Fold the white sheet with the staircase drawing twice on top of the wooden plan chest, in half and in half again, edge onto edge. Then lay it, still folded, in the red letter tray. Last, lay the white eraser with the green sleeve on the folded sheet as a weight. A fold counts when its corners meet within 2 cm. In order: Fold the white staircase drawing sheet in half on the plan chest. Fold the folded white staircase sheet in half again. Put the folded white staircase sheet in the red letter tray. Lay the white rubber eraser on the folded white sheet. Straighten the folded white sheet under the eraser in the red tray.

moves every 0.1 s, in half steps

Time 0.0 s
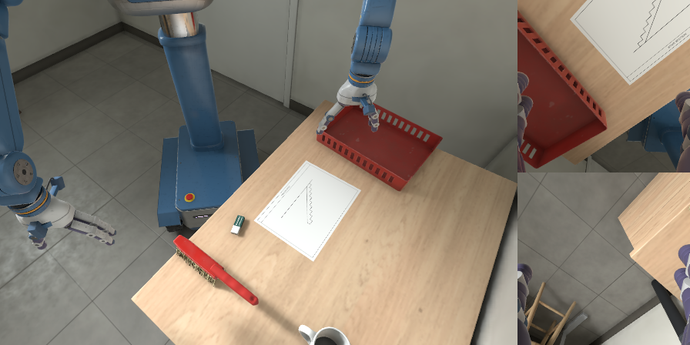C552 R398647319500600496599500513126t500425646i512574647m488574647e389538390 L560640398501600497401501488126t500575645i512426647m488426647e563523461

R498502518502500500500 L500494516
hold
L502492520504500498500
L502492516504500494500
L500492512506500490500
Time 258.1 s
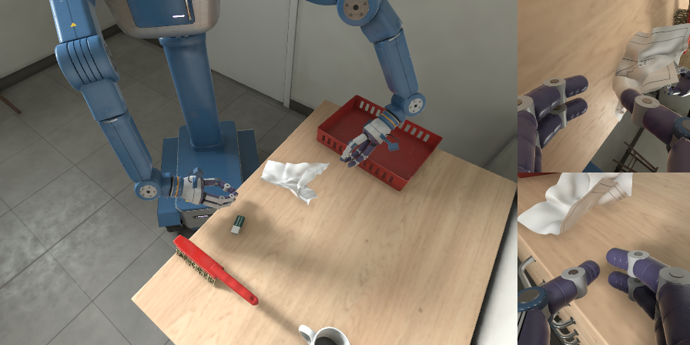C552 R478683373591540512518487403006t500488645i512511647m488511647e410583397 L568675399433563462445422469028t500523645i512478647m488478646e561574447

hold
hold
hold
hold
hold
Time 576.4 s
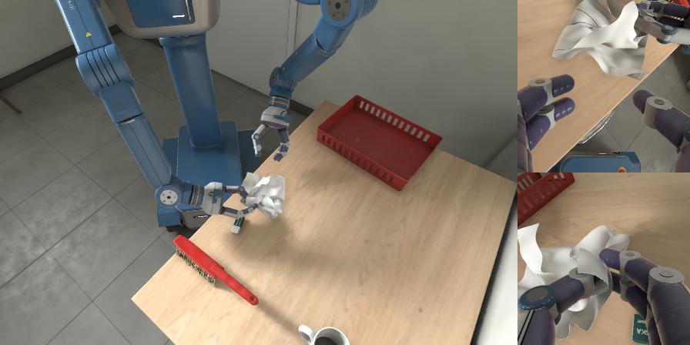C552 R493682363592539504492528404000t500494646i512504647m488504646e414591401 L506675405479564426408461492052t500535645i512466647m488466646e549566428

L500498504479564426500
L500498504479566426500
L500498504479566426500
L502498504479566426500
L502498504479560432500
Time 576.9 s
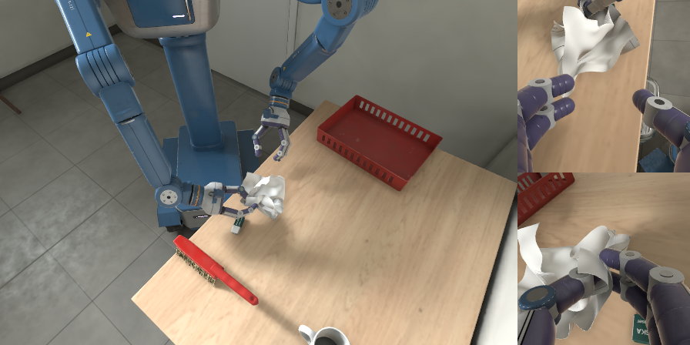C552 R493682363592539504492528404000t500494646i512504647m488504646e414591401 L506675405479565427418528549052t500535645i512466647m488466646e550566429

L500498504485538456500
L500498504496514482500
hold
hold
hold
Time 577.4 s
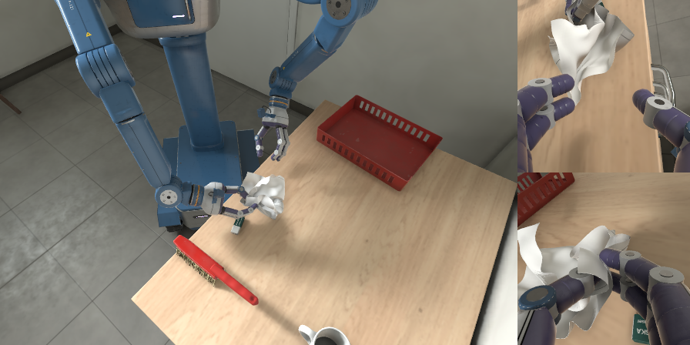C552 R493682363592539504492528404000t500494646i512504647m488504646e414591401 L506675405479565427429541556052t500535645i512466647m488466646e549566429

L508506492496502500500t500506500i500494500m500494500
L514512480494504498500t500508500i500492500m500492500
L516516472492504498500
L514516470492504496500
L510514470492506496500
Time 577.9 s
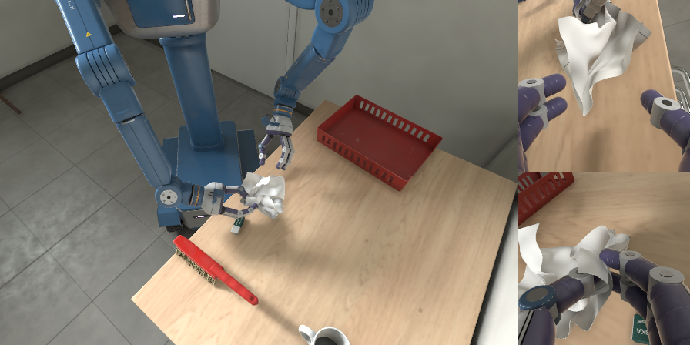C552 R493682363592539504492528404000t500494646i512504647m488504646e414591401 L509678398478561424431546556066t500542645i512459647m488458646e546568425

L505514468494506496500
L501514468494504494500
L497514468494504494500
L490514472496504496500
L482514478498502496500
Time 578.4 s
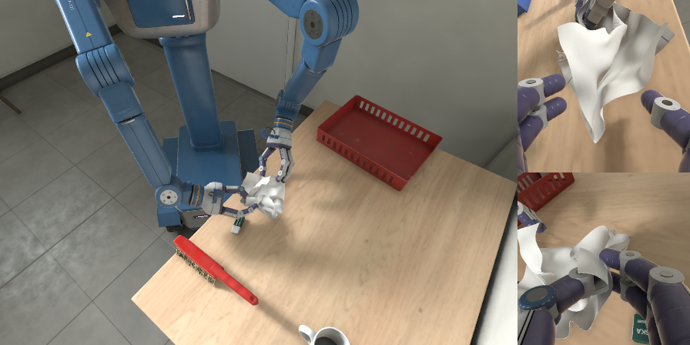C552 R493682363592539504492528404000t500494646i512504647m488504646e414591401 L508682389477558422436551557067t500543645i512458647m488458646e537571418

L480512486
L480508492
L486504498
hold
hold
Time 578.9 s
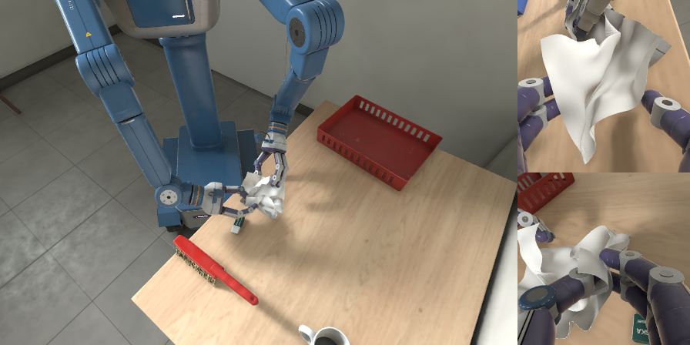C552 R493682363592539504492528404000t500494646i512504647m488504646e414591401 L505684387478558421436552556067t500543645i512458647m488458646e530573414

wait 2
L500500502t500495500i500505500m500505500
hold
L498502500t500495500i500505500m500505500
L496502500t500495500i500505500m500505500
L496502500t500495500i500505500m500505500
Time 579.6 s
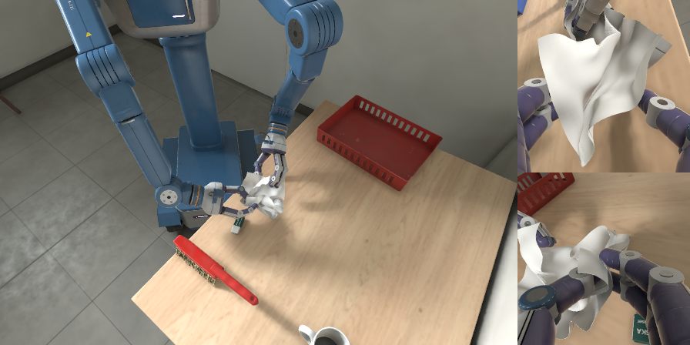C552 R493682363592539504492528404000t500494646i512504647m488504646e414591401 L505685386478558421436552556056t500537646i512464647m488464646e529574413

L498502500t500495500i500505500m500505500
L498502500t500495500i500505500m500505500
L498500500t500495500i500505500m500505500
L498500500t500495500i500505500m500505500
Lt500495500i500506500m500505500
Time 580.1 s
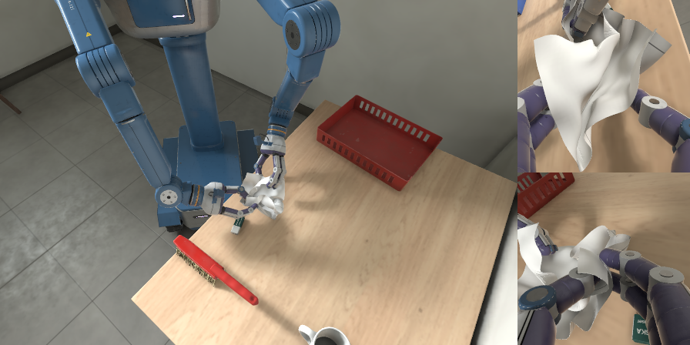C552 R493682363592539504492528404000t500494646i512504647m488504646e414591401 L504686385478558421436552556041t500529646i512471647m488471646e527574412

Lt500495500i500506500m500505500
Lt500495500i500506500m500505500
Lt500495500i500506500m500505500
Lt500495500i500506500m500505500
Lt500495500i500506500m500505500
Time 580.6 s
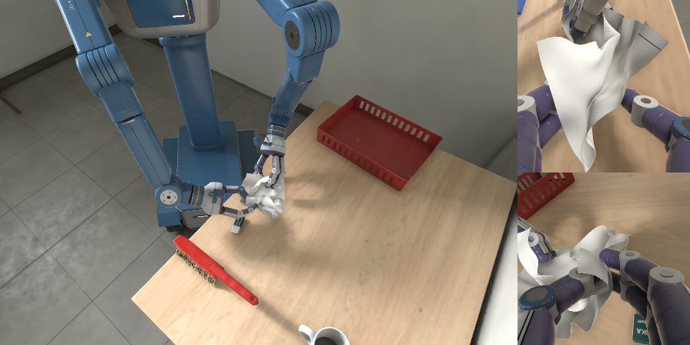C552 R493682363592539504492528404000t500494646i512504647m488504646e414591401 L504686385478558421436552556025t500522646i512480647m488478646e527575412

Lt500495500i500506500m500505500
Lt500495500i500506500m500505500
Lt500495500i500506500m500505500
Lt500495500i500506500m500505500
Lt500495500i500506500m500505500
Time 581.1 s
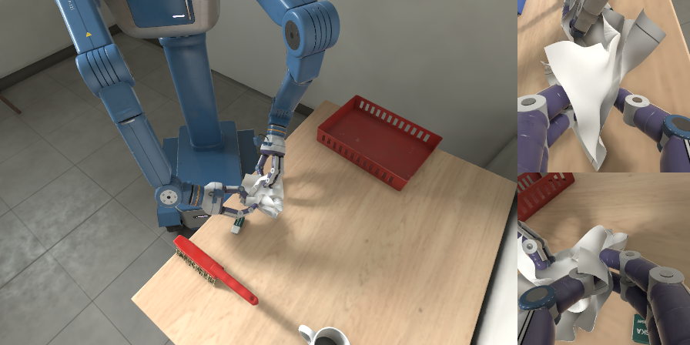C552 R493682363592539504492528404000t500494646i512504647m488504646e414591401 L504686385478558421436552556010t500514646i512488647m488485647e527574412

Lt500495500i500506500m500505500
Lt500495500i500506500m500505500
Lt500494500i500506500m500506500
Lt500494500i500506500m500506500
Lt500494499i500505499m500507499
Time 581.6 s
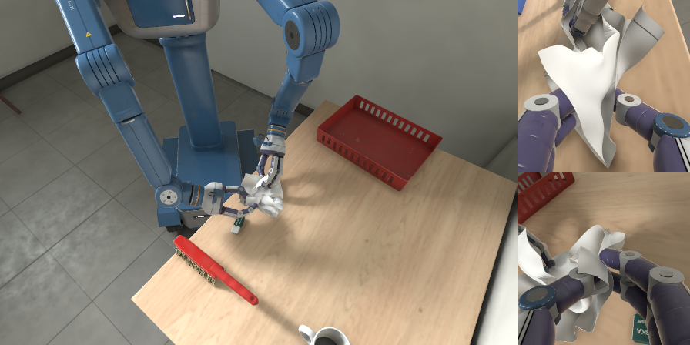C552 R493682363592539504492528404000t500494646i512504647m488504646e414591401 L504686385478558421436552556000t500509646i512496647m488489648e527574412

Lt500498499m500508499
Lm500508499
Lt500496498i500504498m500506498
Lt500488495i500509496m500507496
Lt500481491i500514493m500512493
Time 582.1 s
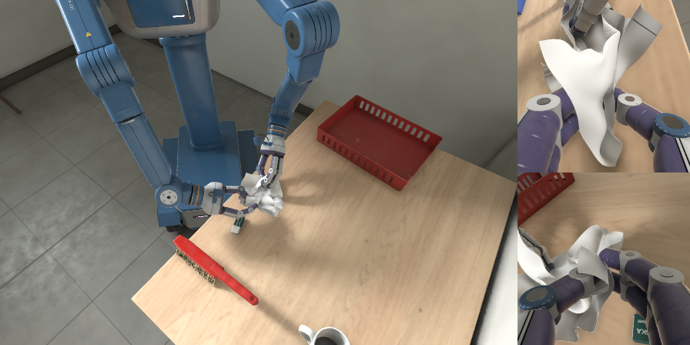C552 R493682363592539504492528404000t500494646i512504647m488504646e414591401 L504686385478558421436552556000t500509647i512496648m488494648e527574412

Lt500476487i500518490m500516491
Lt500477488i500518491
hold
R498490510498500500500
R498486514488494498500 L498500504498504496500
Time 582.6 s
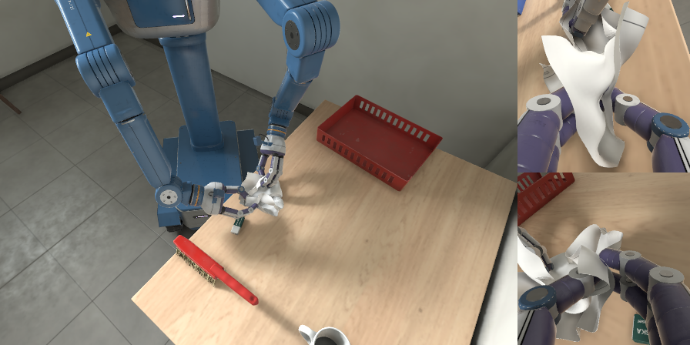C552 R493682363592539504492528404000t500494646i512504647m488504646e414591401 L504686385478558421436552556000t500508646i512497648m488494647e527574412

R496482518478486496500 L496504504496506494500
R496480520474482496500 L494504502494506492500
R496480520472482496500 L494504502494506492500
R496480520472484494500 L494506502496506492500
R496482522472484494500 L496506502496506492500
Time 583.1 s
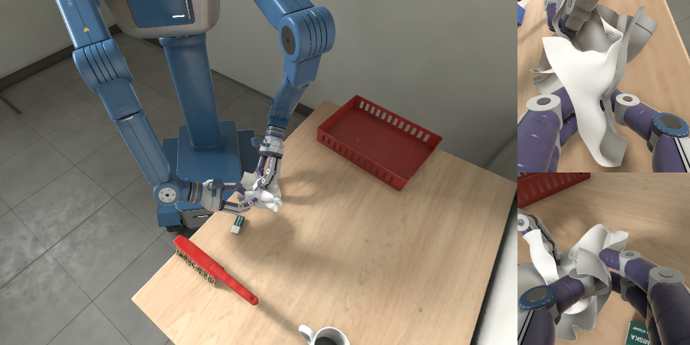C552 R493679365592538508506504400000t500494646i512504647m488505647e415587400 L503687385477556420443558558000t500507646i512497648m488494647e525577412

R498484522474482494500 L496504502494506490500
R498486524474482494500 L496504502494506492500
R496488524474482494500 L494504502496506492500
R498488524474480494500 L494504502496506492500
R498490526474480494500 L494504502496506492500
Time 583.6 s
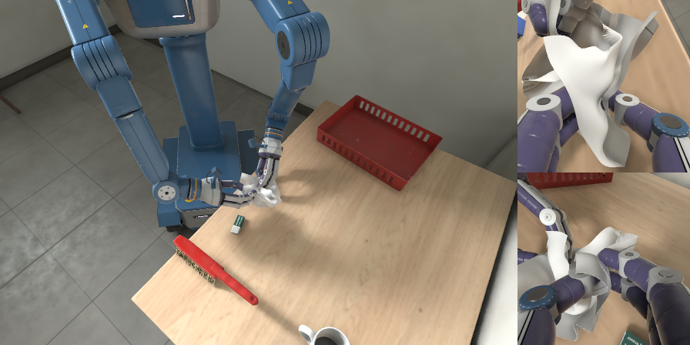C552 R492678370592537514523479405000t500494646i512504647m488505647e415585400 L501688385477554419451565558000t500507646i512497648m488495647e523580411

R498490524476484494500 L496504502496506494500
R498490518486490496500 L496502502496504496500
hold
hold
hold
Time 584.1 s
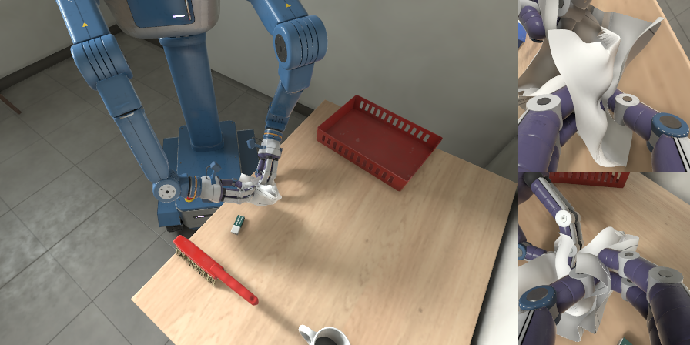C552 R492677372592536517529468410000t500494646i512504647m488505647e415585400 L501689385477553418455568557000t500507646i512497648m488495646e522581411

hold
R500494516494496498500
R500496526486490496500
R503496532484488496500
R501498532484488496500
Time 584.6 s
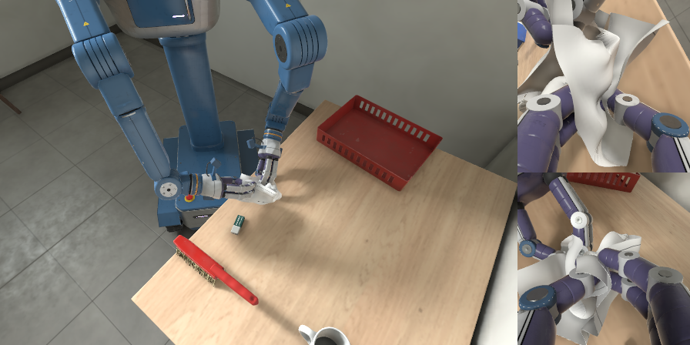C552 R492677376591536519534459415000t500494645i512504647m488506647e416584400 L501689385477553418454568557000t500507646i512497648m488495646e522581411

R500500530482488494500
R498502530478486494500
R498504530478486494500
R500504528480486494500
R500500522488490496500
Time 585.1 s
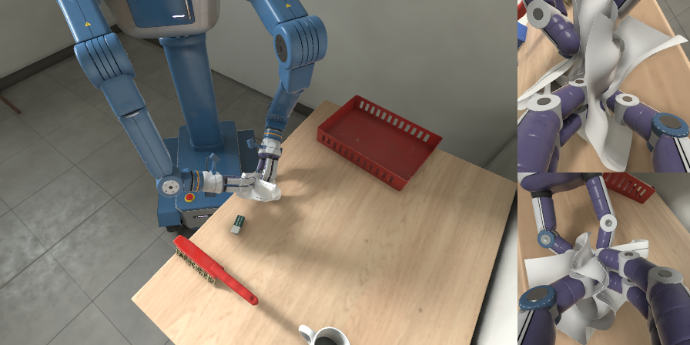C552 R491679381590536522540444428000t500494645i512504647m488506646e417584401 L501689385477553418454568557000t500507646i512497648m488495646e522581411

hold
hold
R502496510
hold
hold
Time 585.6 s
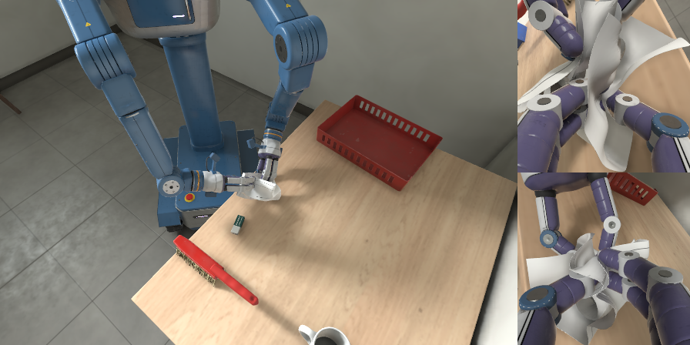C552 R491680381590537523541442430000t500494645i512504647m488506646e417585401 L501689385477553418454568557000t500507646i512497648m488495646e522581411

L498494504
L498488508
L496484508
L496482508
L498482506
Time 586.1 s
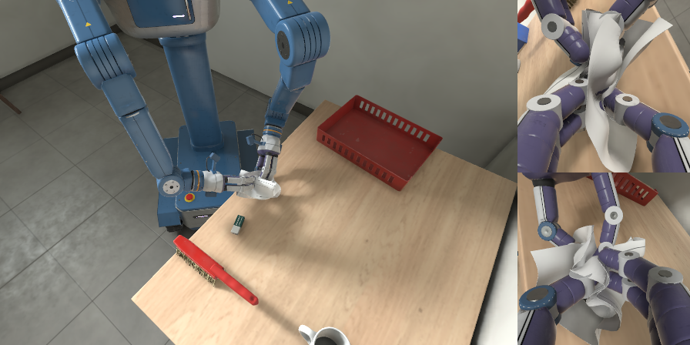C552 R491680382590536523541442430000t500494645i512504647m488506646e417585401 L500687386477553419455568557000t500507646i512497648m488495646e523579411

L500484504
hold
L500494502
hold
hold
hold
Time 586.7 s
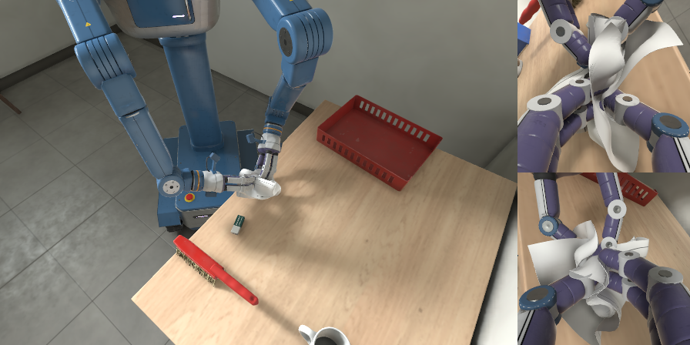C552 R491679381590536523541442430000t500494645i512504647m488506646e417585401 L501685387477553419455568557000t500507646i512497648m488495646e524578411

R498496506506502500500i500487494m500488495 L498498498
R496498502512504502500t500502497i500500498m500500499 L496498494
R494498500520508506500t500478501i500523501m500522501 L494498488
R492498498526510508500t500463501i500539500m500532501 L494500484
R490496498532512507500t500463501i500537499m500531501 L494500482
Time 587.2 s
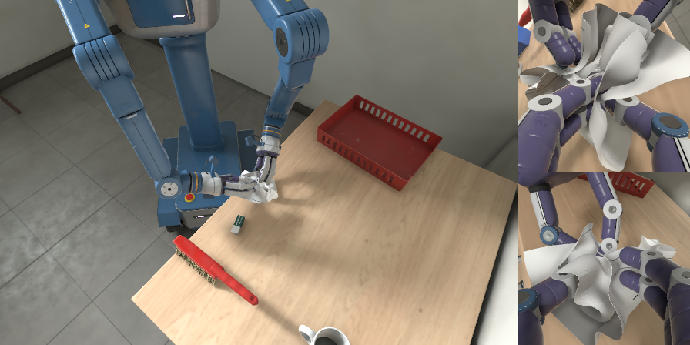C552 R490680379590536523539456419036t500475646i512529648m488527648e416585400 L499685384476553419455568558000t500507646i512498647m488495646e522577410

R490496500534514507500t500465498m500525499 L494500482
R492496504538514509500t500470497m500519498 L494500484
R494492506538514509500t500477497m500511499 L496502488
R496488508536514507500t500499500i500501500m500502500 L496500494
R498486512534514507500t500508502i500498500m500498500
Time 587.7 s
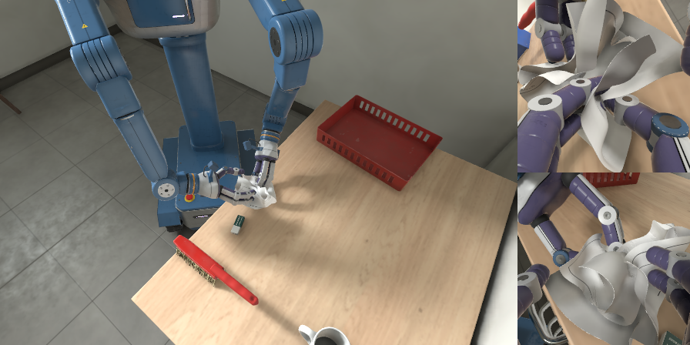C552 R489679379590536523529489405085t500444644i512545646m488548646e415585400 L498686380477553418455568557000t500507646i512498648m488495646e519577409

R500486514528512508500t500517502i500493500m500492500
R500488516522510506500t500519501i500489500m500489500
R498490518t500503500i500502500m500499500
R496492518t500496500m500503500 L500500502
R498494514498498498500
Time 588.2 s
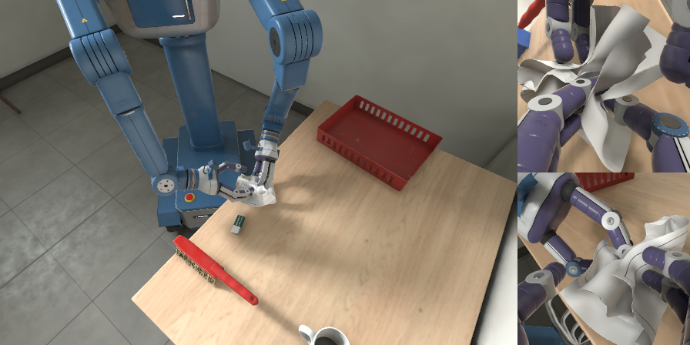C552 R488678382590536523524502403071t500456645i512543646m488544646e416582400 L498686380477553418454568557000t500507646i512498648m488495646e519577409

R498498510494496498500
hold
hold
hold
R498500510488500494500t500495500i500505500m500505500
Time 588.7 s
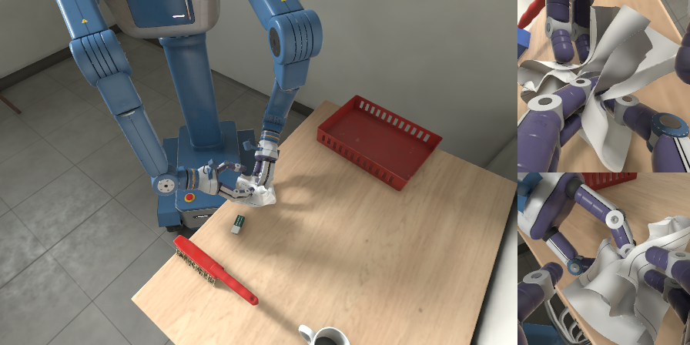C552 R488679382590537523525499403074t500454645i512545646m488545646e416582400 L498686380477553418454568557000t500507646i512498648m488495646e519577409

R496506514478498488500
R496510516472496486500
R496512512468496485500
R496512508466498485500
R498512506466498487500
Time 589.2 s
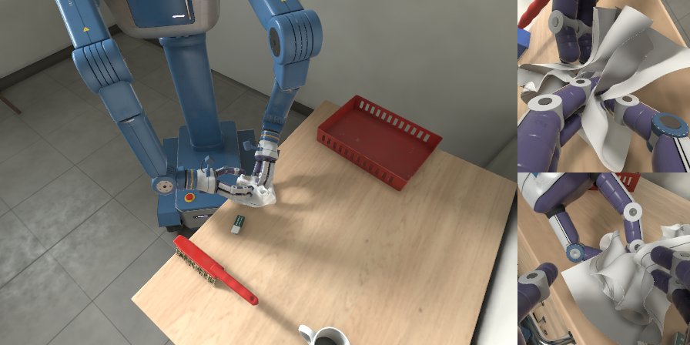C552 R487682384594531517526472408083t500449645i512549646m488550646e415587400 L498686380477553418454568557000t500507646i512498648m488495646e519577409

R500510504468498489500
R498508504474496492500
R498502504484498496500
hold
hold
R500494504t500508500i500493500m500493500
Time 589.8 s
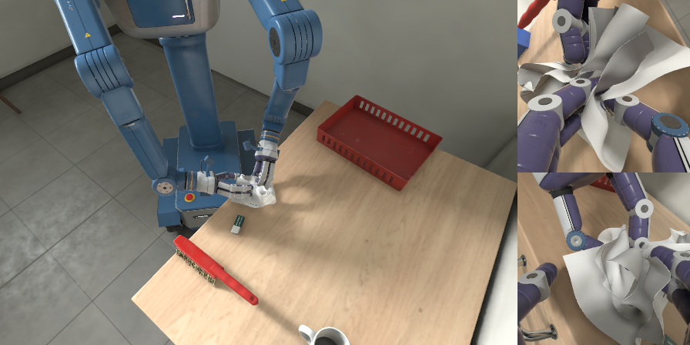C552 R487685383595528513525453415083t500449645i512549646m488550646e414591401 L498686380477553418454568557000t500507646i512498648m488495646e519577409

R500492502498498498500t500514500i500487500m500487500
R502492500i500487500m500487500
R502492500i500488500m500488500
R502492500t500511500i500488500m500488500
R500492500t500511500i500488500m500488500
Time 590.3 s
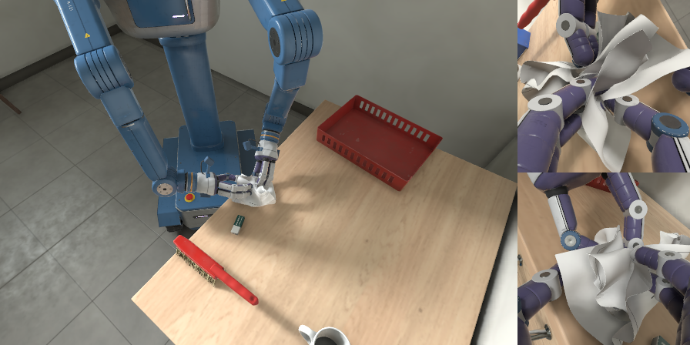C552 R487684382595528513526452416053t500465645i512534647m488535647e413591401 L498686380477553419455568557000t500507646i512498647m488495646e519577409

R500492502498500500500t500512500i500488500m500488500
R502492502t500507500i500489500m500488500
Rt500505500i500494500m500494500
R502494504t500504500i500494500m500494500
R502494502t500503499i500496499m500496499
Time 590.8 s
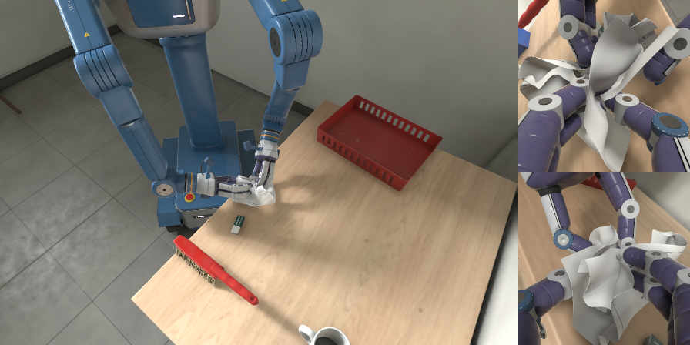C552 R488683381595528513525451416032t500476646i512525647m488526647e413591401 L498686380477553419455568557000t500507646i512498647m488495646e519577409

R502492502498498500500t500509497i500491497m500491497
R502492502t500514495i500487496m500487496
R502492502t500514495i500487496m500487496
Rm500489497
R502492502t500506498i500493498m500491498
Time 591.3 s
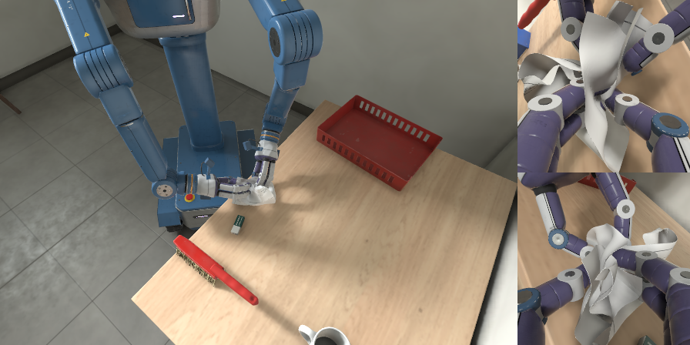C552 R488683379595528513526450417012t500487642i512515645m488518645e413591401 L498686380477553418455568557000t500507646i512498648m488495646e519577409

R502492502498500498500t500502500i500498500m500495499
R500490502t500499501i500500501m500498500
R500490500t500498501i500501501
R502492500498498500500t500498501i500502501m500500501
R502492502t500498501m500501501
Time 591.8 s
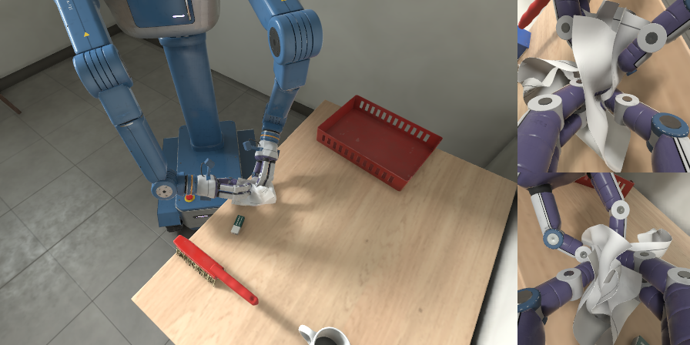C552 R488682378595528513526449418012t500486643i512514645m488516645e413591401 L498686380477553418454568557000t500507646i512498648m488495646e519577409

R502490502i500502501
R502490502t500499501
R500492502t500499501
R500494504m500501500
hold
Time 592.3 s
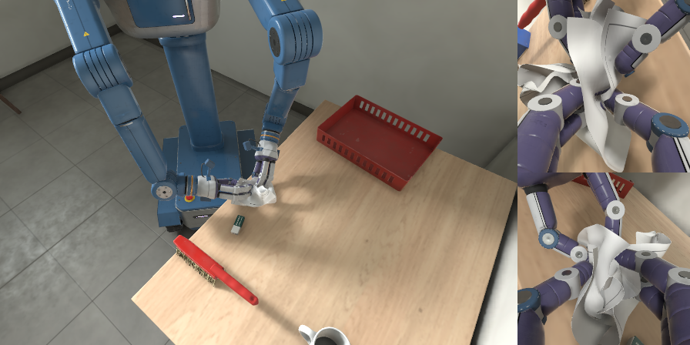C552 R489681377595528513526449418017t500483645i512516646m488517646e413590401 L498686380477553418454568557000t500507646i512498648m488495646e519577409

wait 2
Ri500501500
R500492504t500504499i500498500m500498500
Rt500509497i500494498m500494498
R502492502t500514495i500490497m500490497
R502492502t500514494i500490497m500490497
R500490500t500512495m500491498
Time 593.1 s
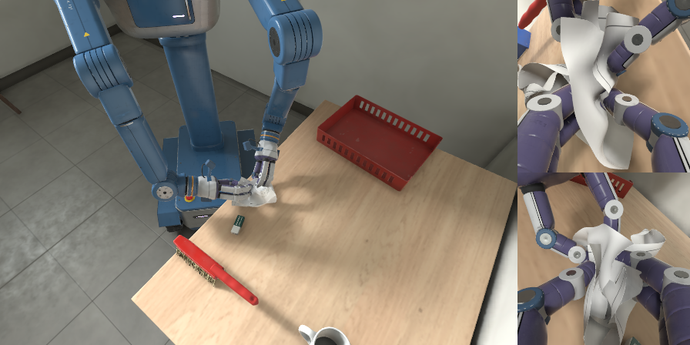C552 R489681377595528513526449418007t500487644i512511645m488512645e413591401 L498686380477553418454568557000t500507646i512497648m488496646e519577409

Rt500512495i500493498m500492498
R500490502t500513495
R500490502m500492497
R500488502i500493497
R498490502t500514494 Li500518490
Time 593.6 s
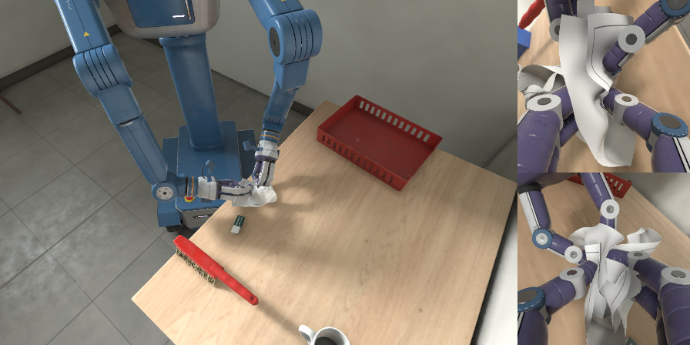C552 R489681376595528513527449418006t500487645i512509645m488510645e413590401 L498685380477553418454568557000t500506646i512496648m488496646e519577409

R498490502
hold
R500492504498500498500
hold
R498492504m500493498
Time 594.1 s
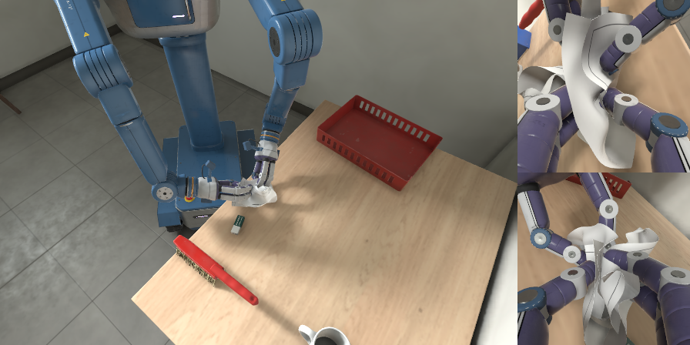C552 R490681375595528513526449418004t500488645i512508644m488509645e413591401 L498685379477553418454568557000t500506646i512495648m488496646e519577409

hold
hold
Rt500514494i500493498
hold
Rm500493497
hold
R500494506
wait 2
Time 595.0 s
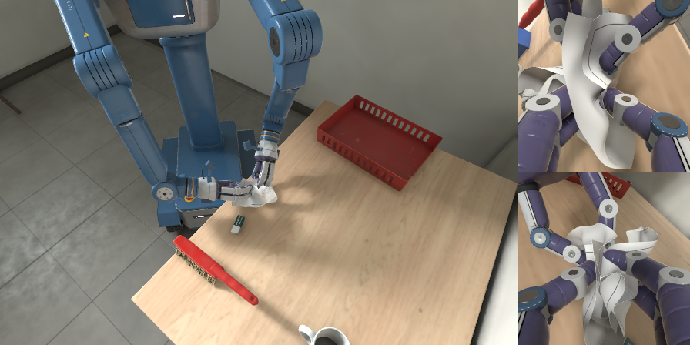C552 R490681375595528513526449418003t500488645i512508645m488508645e413591401 L498686380477553418454568557000t500506646i512495648m488496646e519577409

R498492506
hold
R498490506500498500500t500509496i500498499m500498499
R500490504500498502500t500493499i500512501m500512501
R500490504502498502500t500479501i500525502m500524502
R500492508504500502500t500476501i500526502m500526502
Rt500478500m500518501
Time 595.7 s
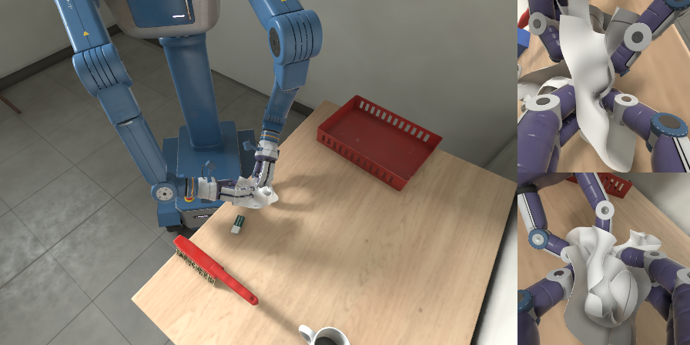C552 R490680375595529515528450418031t500476645i512523646m488523646e413590401 L498686380477553418454568557000t500506646i512495648m488496646e519577409

R500494512504502500500t500490500
R500492512506502500500t500498500
R500492510508502500500m500501500
R500494510508502500500
R500496510
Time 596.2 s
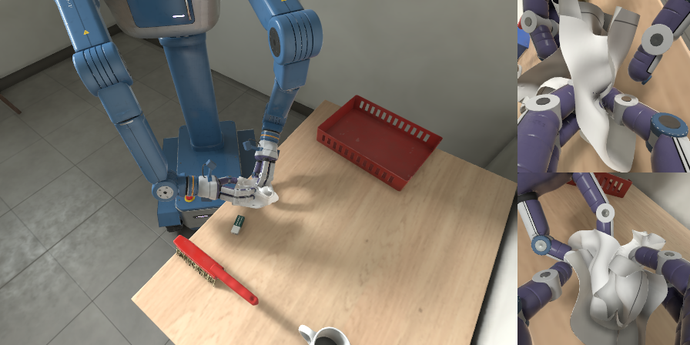C552 R490680376595529514527455415056t500463646i512536647m488536647e414589401 L498686380477553418454568557000t500506646i512495648m488496646e519577409

R500496510504500500500
R498496508504500500500
R498496508504502500500
hold
R500494506500500500500
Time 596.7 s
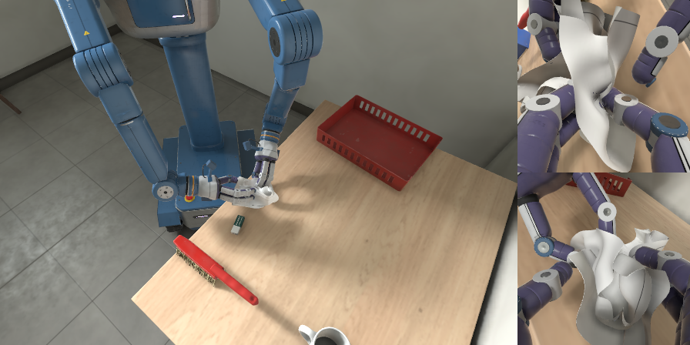C552 R490681377595529514526458413056t500463646i512536647m488536647e414590401 L498686380477553418454568557000t500506646i512495648m488496646e519577409

hold
hold
R492488502500498500500
R484480496500498502500
R478476490500496504500
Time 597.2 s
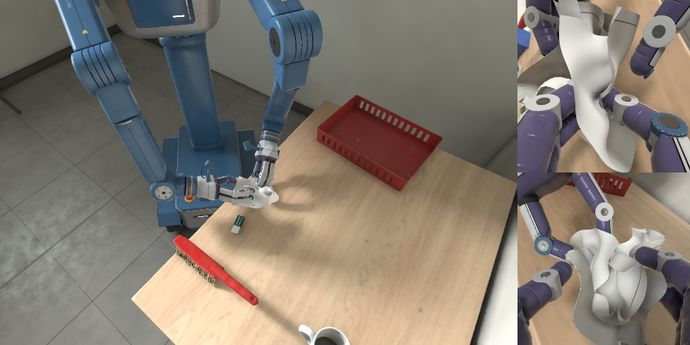C552 R489680376594529515527458413056t500463646i512536647m488536647e413588400 L498686380477553418454568557000t500506646i512495648m488496646e519577409

R476476490
R476476488502496502500
R476478486502494504500
R478478486500494504500
R480478488500494504500
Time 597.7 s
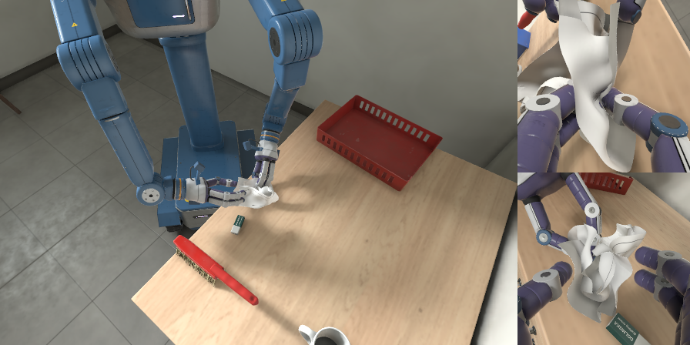C552 R482675370592533519532460414056t500463646i512536647m488536647e410583397 L498686380477553418454568557000t500506646i512495648m488496646e519577409

R486484494
R492490500
hold
hold
R496504510510506502500t500498500i500502500m500502500
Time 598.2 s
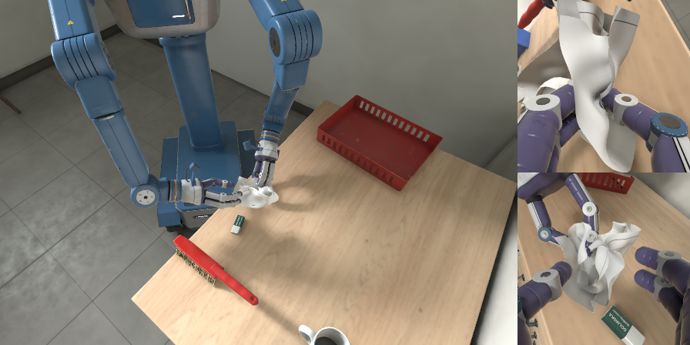C552 R480673369592534521534460415056t500463646i512536647m488536647e409581396 L498686380477553418454568557000t500506646i512495648m488496646e519577409

R492514512522514504500t500491500i500509500m500509500
R492518514526516506500
R498516514522514506500
R510514514514510504500
R520510516506506500500
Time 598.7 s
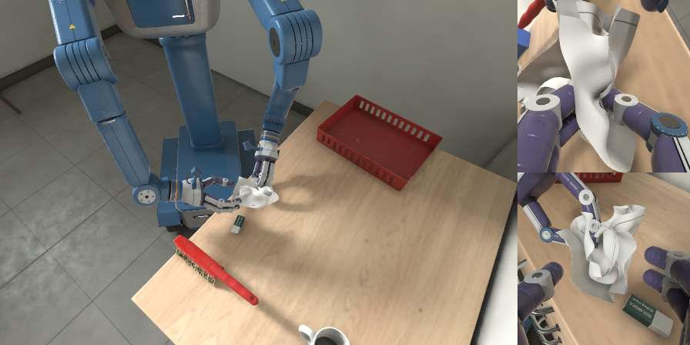C552 R480679370592535516525478406073t500454646i512544647m488544647e409584397 L498686380477553418455568557000t500506646i512495648m488496646e519577409

R526508516504502500500
R526506514502502500500
R524506514502502500500
R522502514502504500500
R512500512
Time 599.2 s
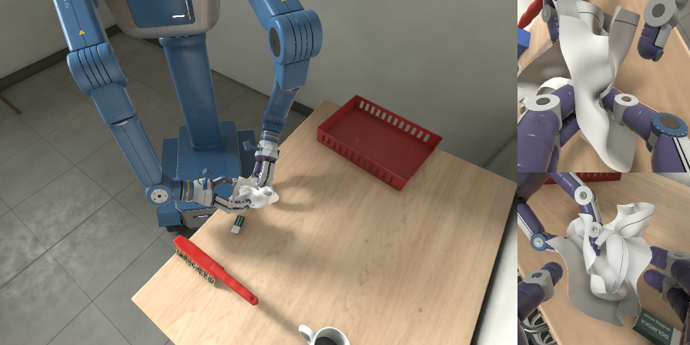C552 R486682373593535515523481405073t500454646i512544647m488544647e412589399 L498686380477553418454568557000t500506646i512496648m488496646e519577409

hold
hold
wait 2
Rt500506500i500494500m500494500
Rt500512500i500488500m500488500
Ri500488500m500488500
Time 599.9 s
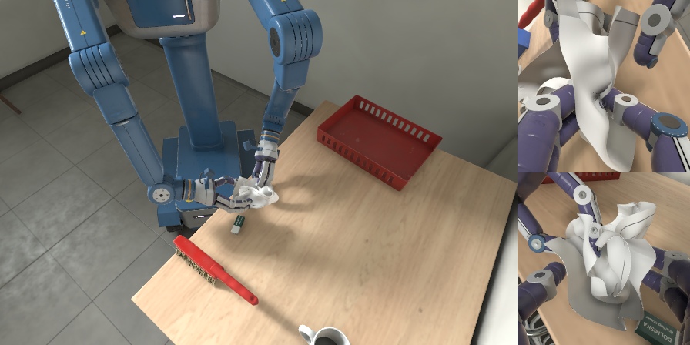C552 R487682373593535515522481404063t500459646i512539647m488540647e412589400 L498686380477553418454568557000t500506646i512496648m488496646e519577409

Rt500512500i500488500m500488500
Rt500512500i500488500m500488500
Rt500512500i500488500m500488500
Rt500504499i500497499m500497499
Rt500509497i500493498m500492498
